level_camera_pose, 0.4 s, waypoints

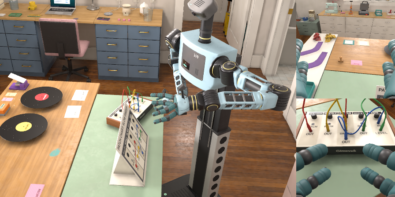R 73 1214 1812, -78 46 43, 48 0 88, 40, tips 19 -28 113, 19 28 112, -19 28 112, -19 -28 112. L 46 744 1083, -99 15 -5, -5 0 100, 112, tips 19 66 131, 19 -66 131, -19 -66 131, -19 66 131. Base. Camera 1374, 1 54 84, 100 -2 0
R518803703422546543548500588040t500500500i500500500m500500500r500500500 L512686521401515495495500600112t500500500i500500500m500500500r500500500 B500500500

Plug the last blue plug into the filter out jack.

done
